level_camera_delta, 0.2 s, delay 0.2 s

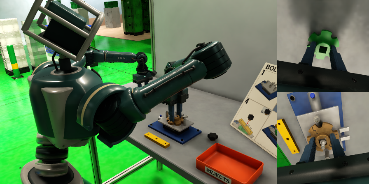R 126 486 910, 0 100 0, 76 0 64, 33. L -4 533 1315, 0 100 0, -81 0 -59, 33. Base. Camera 555, -2 37 93, 100 6 0

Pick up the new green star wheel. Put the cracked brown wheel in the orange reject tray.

R501498499500500500467 L500497500500500500467 B500500500
